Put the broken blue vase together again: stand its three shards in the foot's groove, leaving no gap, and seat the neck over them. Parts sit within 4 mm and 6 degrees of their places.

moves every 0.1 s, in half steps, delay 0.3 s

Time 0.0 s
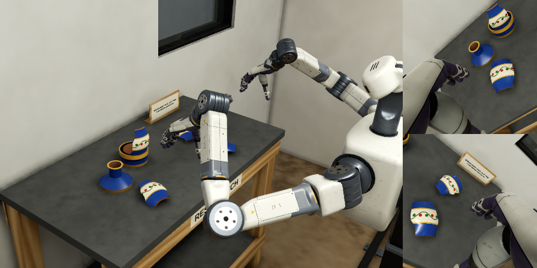C529 R562688669500600500420500560096t515488623i521606624m504606625r487607622l472604602e650682679 L497689559500600500580500440096t515512623i521394624m504394625r487393622l472396602e524696483

hold
Lt500501499i500498499
Lt500508497i500491496m500495498r500498499
Lt499515492i500484491m500490494r500492495l499495497
Lt501520487i500479485m500481487r500485490l499489492
Lt499517487i500483488m500481486r500483488l498482484
Li500490490m500487490l499487487
Lt500506494i500495494m500494494r500492494
Lr500494495l499496495
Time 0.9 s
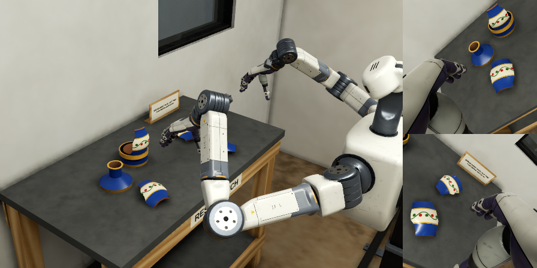C529 R562688669500600500420500560096t515488623i521606624m504606625r487607622l472604602e650682679 L497689559500600500580500440096t515526616i521381618m504383619r487385617l471391599e524696483

Lt501500499m500499499l500498497
Ll500499499
Ri501500500r500489501l500498501 Ll500499500
Ri502500500m501500500r500458494l502476507 Ll500499499
Ri502500500m502500500r502437467l506446496 Ll500499499
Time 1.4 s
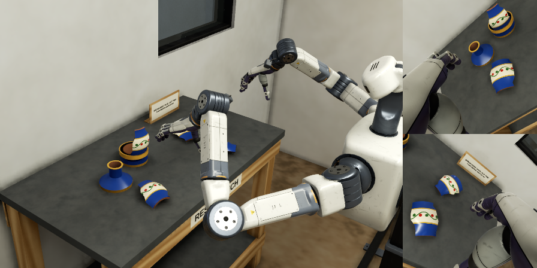C529 R562688669500600500420500560096t515488623i521606624m504606625r487607622l472604602e650682679 L497689559500600500580500440096t515536607i521371607m504370608r487370605l470376584e524696483

Rr503449447l507439468
Rr502477457l505461455
Rl501489465
Rr500500496l500501484
Rr500500498l500501494 Lt500499501i500501501m500501501r500501501l501501502
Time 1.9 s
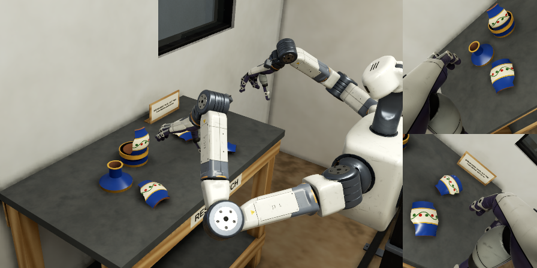C529 R562688669500600500420500560096t515488623i523605624m506606625r489543591l477550598e650682679 L497689559500600500580500440096t515536606i521370607m504370608r487369604l470376584e524696483

Rr500501495l501500497 L494494490503494501500t500491508i500512510m500512510r500512510l503510511e503492486
Rr500501496 L485484474506486500500t500488510e508480467
Rr500500498 L472480462511476500500t500489508i500512509m500512509r500513509l502510510e511480459
Rr500500499 L464486463515470500500t500492505i500508506m500508505r500506504e512490465
L460500475516466502500i500505503r500505503l500505504e510500472
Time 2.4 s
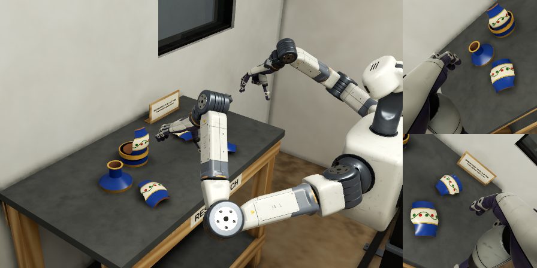C529 R562688669500600500420500560096t515488623i523606624m506606625r490540569l478539561e650682679 L496689559500600501580500441096t515534608i521373609m504372611r487372607l470378587e524695482

L459512490516464502500t500497502i500505503m500505503r500504503l500504503e506510489
L460526508516462502500t500497502r500504503e503516497
L462538524518462501500i500501500m500500501e499522509
L464552534518462501500t500493502i500508503m500504502
L465560542516464502500t500503498i500500501m500501500
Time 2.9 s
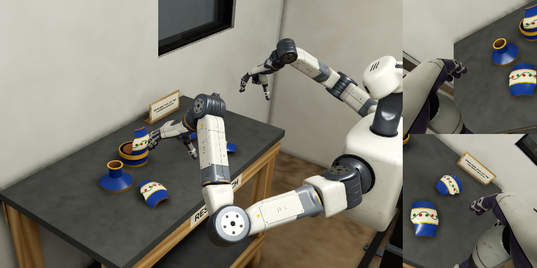C529 R562688669500600500420500560096t515488623i523606624m506606625r490540566l479539560e650682679 L488687552498599512593507464096t515521618i521387620m504387621r487386617l472390598e526693475

L466570550516464502500t500496501i500499500m500502500
L469574558516464502500t500501500m500498499
L474580564516464502500
L480582568516464502500m500499500
L485584571518462501500
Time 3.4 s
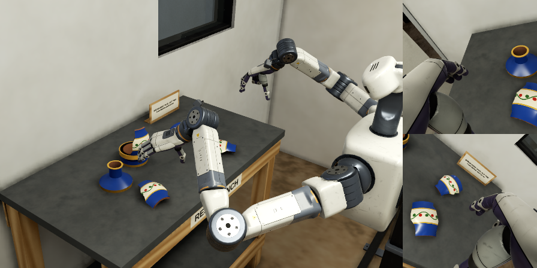C529 R562688669500600500420500560096t515488623i523606624m506606625r490540566l479539560e650682679 L478700561490596525599511497096t515518619i521390622m504390623r487388619l472391599e525701480

L486582566518462501500
L488580561516464502500
L489574554517464504500e512540562
L492562544516466502500e511530554
L494548533513470501500
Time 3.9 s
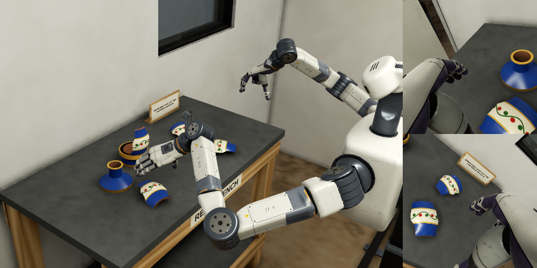C529 R562688669500600500420500560096t515488623i523606624m506606625r490540566l479539560e650682679 L472720579480592534595509531096t515517620i521389621m504389623r487388619l472391599e525714496

L496538523509480501500
L498532516504490500500
L499522509
L499510503
L501502502
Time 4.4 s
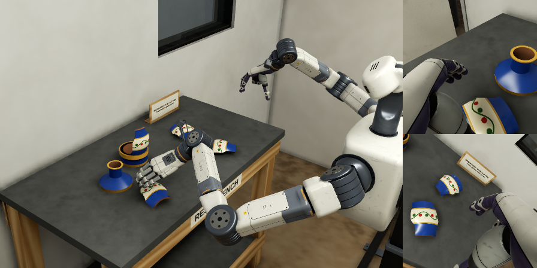C529 R562688669500600500420500560096t515488623i523606624m506606625r490540566l479539560e650682679 L470735589468587538583505556096t515517620i521389621m504389623r487388619l472391599e528721509

hold
hold
L497520497
L494542496501500502500
L493554494
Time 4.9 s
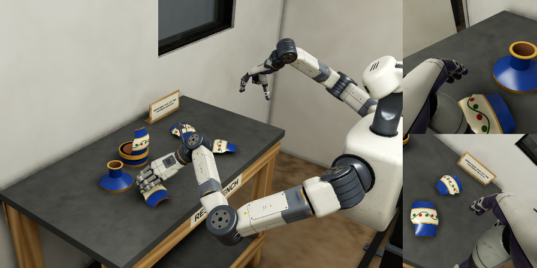C529 R562688669500600500420500560096t515488623i523606624m506606625r490540566l479539560e650682679 L470738591468587538582505557096t515517620i521389621m504389623r487388619l472391599e529723510

L497548497
L499544498
L499536503
L498528501e504504499
L498520501
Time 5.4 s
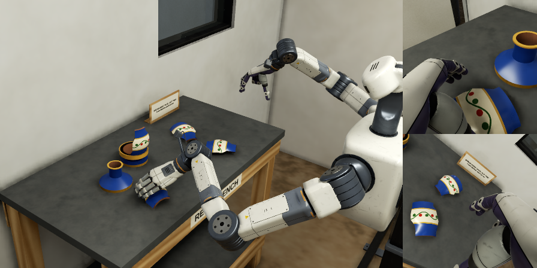C529 R562688669500600500420500560096t515488623i523606624m506606625r490540566l479539560e650682679 L469747590467586539582506557096t515517620i521389621m504389623r487388619l472391599e531726509

L499512498
L499508498
hold
hold
Lt500497502i500504503m500505503r500506502l500504503
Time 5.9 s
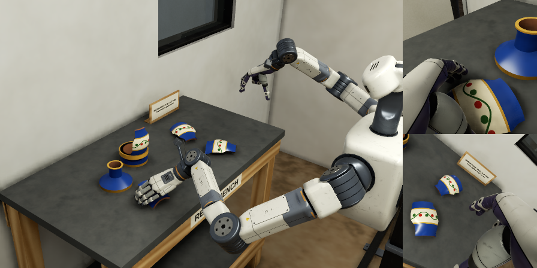C529 R562688669500600500420500560096t515488623i523606624m506606625r490540566l479539560e650682679 L468754590467586539582506557096t515517620i521389621m504389623r487388619l472391599e532728508

Lt500496503
Li500505503m500505502r500505502l500506504
Lt500495502i500505502m500506500r500504501l500505503
Lt500495502i500505502m500505500r500506500
Li500505501m500505500l500503502
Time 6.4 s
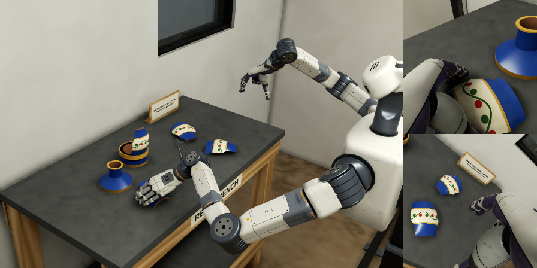C529 R562688669500600500420500560096t515488623i523606624m506606625r490540566l479539560e650682679 L468754590467586539582506557096t515515622i521392623m504393625r487393621l472394601e532728508

Lt500497501i500504500m500506500r500505500
Lt500496501i500504500r500506500l500503501
Lt500498501i500504500m500505500r500506500l500504502
Li500499500m500506500r500506500l500505502
Li500499500r500501501l500505502
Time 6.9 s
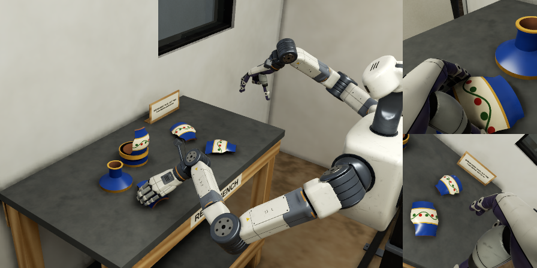C529 R562688669500600500420500560096t515488623i523606624m506606625r490540566l479539560e650682679 L468754590467586539582506557094t515510624i521400625m504402625r488400621l472400605e532728508

Lt500499500m500505500l500503501
Lm500505500l500508502
Lm500505500l500509501
L500502500m500505500l500503501
Lm500505500
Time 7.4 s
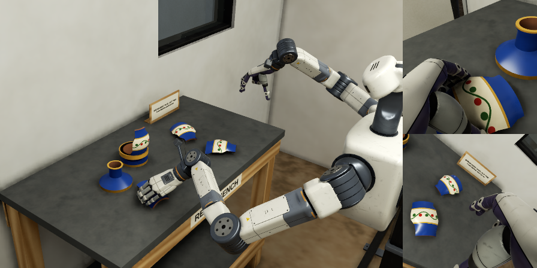C529 R562688669500600500420500560096t515488623i523606624m506606625r490540566l479539560e650682679 L468754590467586538582506557090t516509624i521400625m504409625r488403622l472408608e532728508

L500500500t499495501i500501500m500500501r499499500l501498500
L500496500t499488503i500505501m500501500r499500500l501500500
L502494499t499482504i500508502m500503500r499501500
L500488500t500479503i500509502m500506499r500502500l500502501
L499482498m500507499
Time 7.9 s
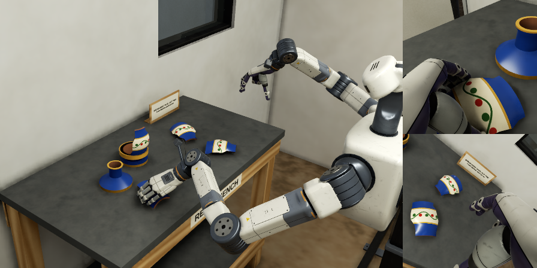C529 R562688669500600500420500560096t515488623i523606624m506606625r490540566l479539560e650682679 L469754590467586538582506557088t516510623i521401625m504413626r488402622l472410609e532728508

L499474498i500510501m500508499r500502500l500504501
L498472501t499482502
L498480501r500502500
hold
L500498500
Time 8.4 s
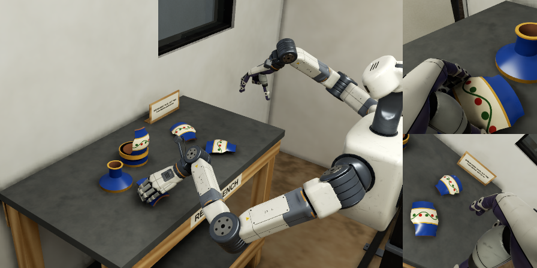C529 R562688669500600500420500560096t515488623i523606624m506606625r490540566l479539560e650682679 L469750589467586539582505557084t517507624i521402626m504413625r487404622l472410609e532727508

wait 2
R500502500500498504500t500511501i500485501m500488500 L500492500
R499506498499496509500 L501482502
R501512497500494515500t500514501i501487500m500488500 L503470507
R501518497500492522500t500512500i501489500m500488500 L508464514
R505522502500492528500t500512500i500488500m500488500 L515456526501508497500e489480515
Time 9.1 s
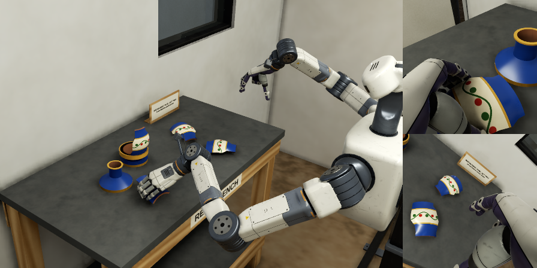C529 R562688669499600500420499560096t515490624i523602625m506603625r490540566l479539560e650682679 L468748590467586539582506557084t516508624i521403626m504413625r487405622l472411609e531726509

R506524504500490532500t500512500i500489500m500488500 L523450536505516496500
R509522507501488534500t500510500i500495500m500494500 L525450542509526494500
R510518509500488532500t500503500i500497500m500495500 L529456545510532494500t498481503m501505500r500502500l500501501
R513516510500488532500t500503500m501496500 L534460551510536494500
R513514512500490532500i500497500m500498500 L541462559510536494500
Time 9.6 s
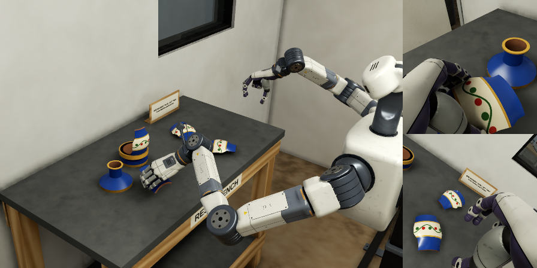C529 R562693669479598499418483554055t515511624i524579625m506583625r490540566l479539560e661690681 L471738595471586542585504553084t516508624i521403626m504413625r487405622l472411609e529723512

R514514514501490530500t501512498i499493499m500494498r500500498l500501498 L547466569511536491500t499481503m500506499l500503501e496490523
R513512516501488530500t500504500i500498500m500497500r500500499l500500499 L554468580511536491500e497488531
R513512516499488530500t500499500i500502500m500500501r500500501 L559472582512536493500
R514510518500488532500m500502501r500500501l500500501 L563474582512536493500
R516510517500490532500 L563476580510536494500
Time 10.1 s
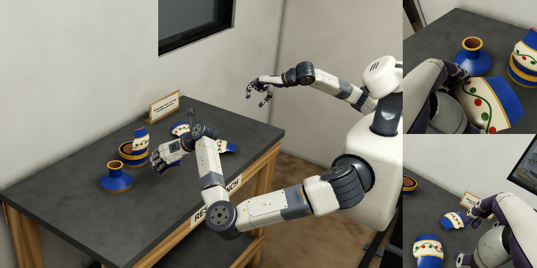C529 R564696672453588497421460546042t515518624i524574625m506576625r490540566l479539559e680698680 L481728609491583555597494525084t516508624i521403626m504413626r487405621l472410609e528721515

R516510517499490530500 L563476580510534492500
R515510516499490530500 L564478580510534492500
R514508518501490530500 L566480579512534493500e510492546
R513508516501488530500 L570482577512534493500
R511506517501488530500 L574486572510534494500t500481503r500503500l500501500
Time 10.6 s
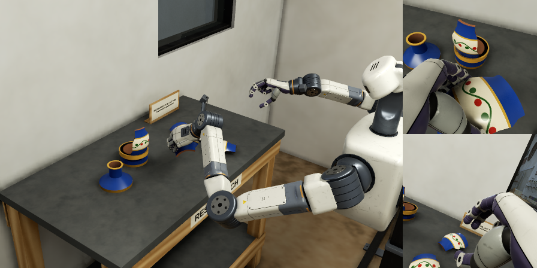C529 R567698676432573491430439538043t515518624i524576625m506576625r490540566l478539559e696700677 L498721630515577562599487493084t516508624i521403626m504413625r487405621l472411609e530719526

R509506516499490530500 L580486571510534494500
R508506514499490529500 L583484572510534494500
R505508513499490530500 L587480571511534491500
R504506511501490530500 L586478564511534491500
R501506508501488530500 L590480557512534493500e522494543
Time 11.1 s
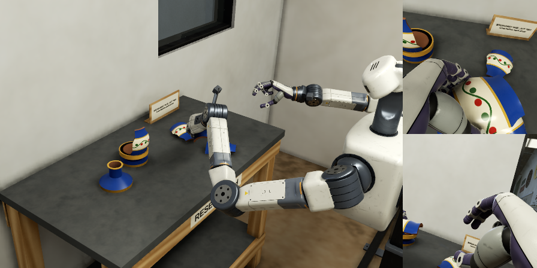C529 R569699680417553485445423532043t515518624i524576625m506576625r490540566l478539560e704701674 L517717650538570561591483463084t516508624i521403626m504414625r487405621l472410609e533718538

R499504507501488530500 L593482549510534494500
R495506504501492523500 L582486538509530494500
R494506500500496515500 L567486527509526494500
L546490514507520495500
R495500498 L532492504505514496500
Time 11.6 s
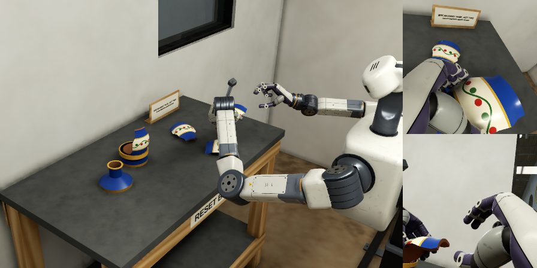C529 R570700682408530477464411527043t515518624i524576625m506576625r490540566l478539560e702706673 L541712665560561552574482435084t516508624i521403626m504414625r487405621l472410609e539717551

hold
L506498500
hold
hold
hold
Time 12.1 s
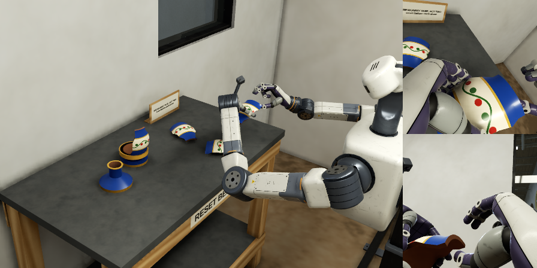C529 R568700682406524475470408526043t515518624i524576625m506576625r490540566l478539560e699709673 L552709669569557545563483424084t516508624i521403626m504414625r487405621l472410609e543717555

B500501502
B500503510
Lt500482503r500503501 B500507520
B500511531
B500515541
Lr500501500 B500518550
B501522558
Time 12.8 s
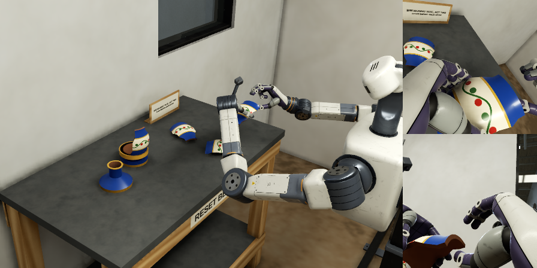C529 R564700679407524472469408526043t515518624i524576625m506576625r490540566l478539560e694709673 L548709665568557547565483426084t516508624i521403626m504414625r487405621l472410609e541717551

B502524565
B504526571
B506526574
B507527576
B508527578
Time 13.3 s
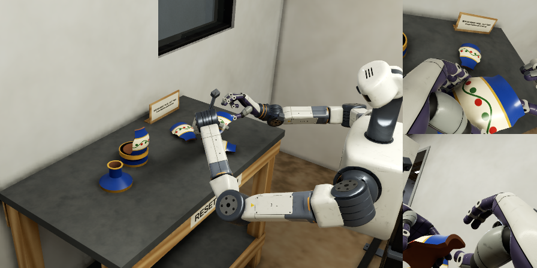C529 R532700650414524454465408519043t515518624i524576625m506576625r490540566l478539560e661709671 L519709633557557559579483440084t516508624i521403626m504414625r487405622l472410609e536717520

B510526578
Lt499483503l501502501 B512525576
B512522572
B512520568
B512517562
